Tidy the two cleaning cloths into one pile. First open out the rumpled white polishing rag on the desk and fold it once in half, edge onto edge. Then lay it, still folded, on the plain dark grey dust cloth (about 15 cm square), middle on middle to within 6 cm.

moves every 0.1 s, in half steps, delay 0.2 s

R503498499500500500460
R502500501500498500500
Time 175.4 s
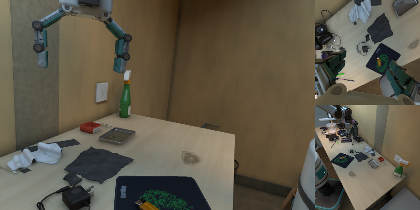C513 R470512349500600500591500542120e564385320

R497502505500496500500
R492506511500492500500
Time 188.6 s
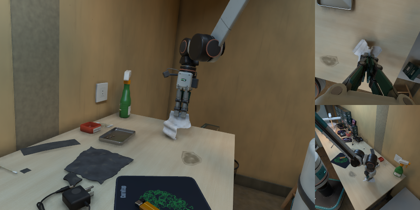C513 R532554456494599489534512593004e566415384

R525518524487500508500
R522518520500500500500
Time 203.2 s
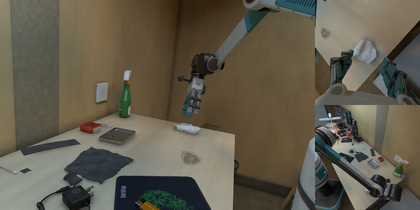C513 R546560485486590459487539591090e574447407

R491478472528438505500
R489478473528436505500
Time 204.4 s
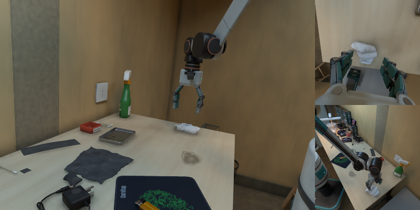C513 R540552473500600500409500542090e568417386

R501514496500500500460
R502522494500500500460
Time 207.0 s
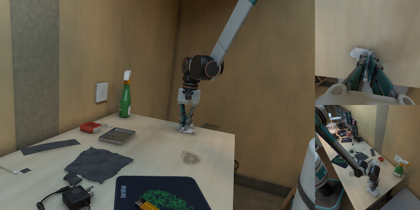C513 R541570470500600499409500542007e566428394

R466464454
R451472437
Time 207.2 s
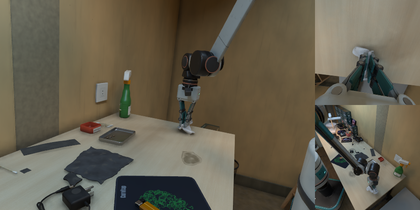C513 R539566468500600500409500542007e566425392

R442482426
R438490421
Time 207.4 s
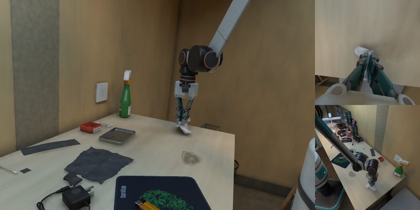C513 R534563463500600500409500542007e564421388

R438492418
R436490417
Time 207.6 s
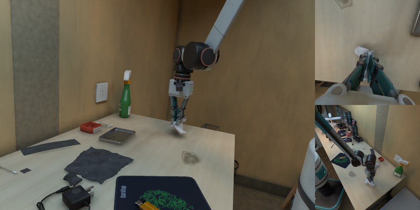C513 R528561454500600500409500542007e561417384

R436490417
R438490418
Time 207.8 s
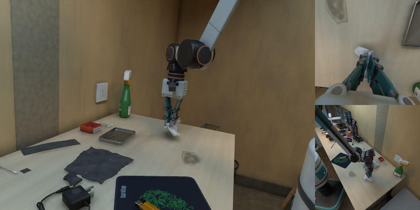C513 R520561445500600500409500542007e557415380

R439490419
R439490419
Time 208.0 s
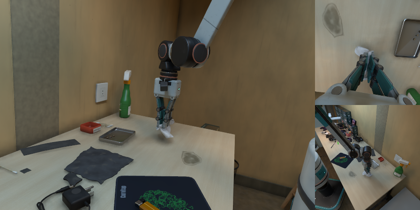C513 R513560436500600500409500542007e553413375

R438490418
R438492418
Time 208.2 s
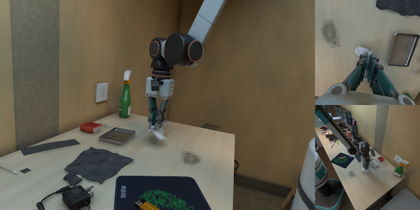C513 R506559426500600500409500542007e550411371

R438492418
R438490418
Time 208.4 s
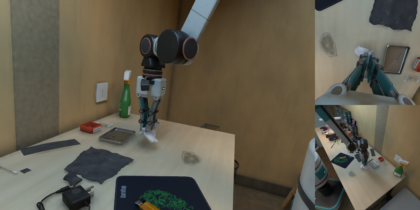C513 R499558417501600500409500542007e546409366

R439490419
R439490419
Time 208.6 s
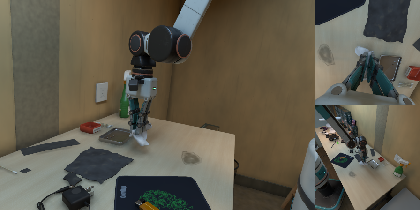C513 R492558408501600500409500542007e543408361

R439490419
R442490426
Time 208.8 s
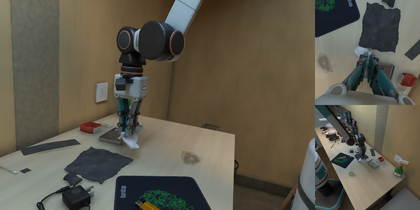C513 R485557399501600500409500542007e539408356

R451492437
R465494452
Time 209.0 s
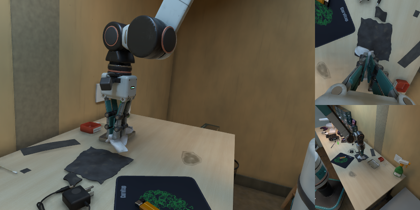C513 R478556390501600500409501542007e536407351

R477494467
R490494483
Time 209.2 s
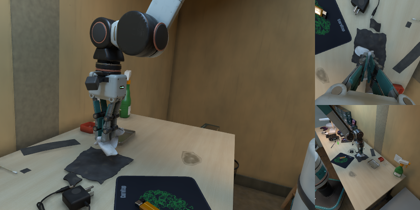C513 R473556383501600500409501542007e534407348

R499496494
hold
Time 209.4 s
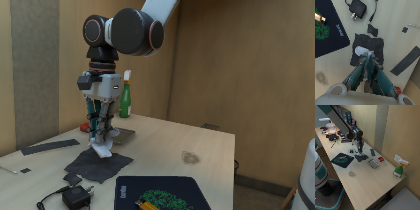C513 R470555380501600500409500542007e533407346

hold
hold
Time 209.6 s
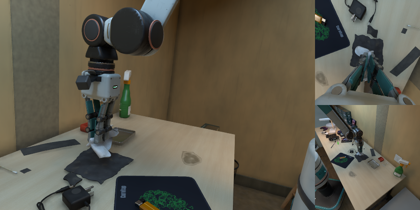C513 R470555380500600500409500542007e533407345

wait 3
R503504499
R503514499
